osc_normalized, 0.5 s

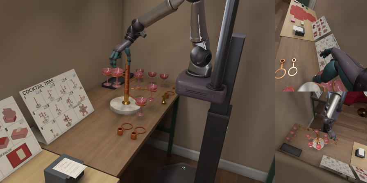R 453 188 365, -6 4 -100, 55 84 0, 78, tips 15 0 125, 24 92 126, 7 94 125, -10 40 66, -22 39 60. Base. Camera -151 1326 775, 37 -84 -41, -90 -42 6

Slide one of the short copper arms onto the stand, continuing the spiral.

[-0.321, 0.295, -0.043, 0.049, 0.108, 0.488, -0.31, 0.001, 0.050, 0.002, -0.003, -0.014, 0.002, 0.000, -0.019, 0.000, 0.000, 0.000, -0.010, -0.001, -0.002, -0.010, 0.000, 0.000, 0.000]
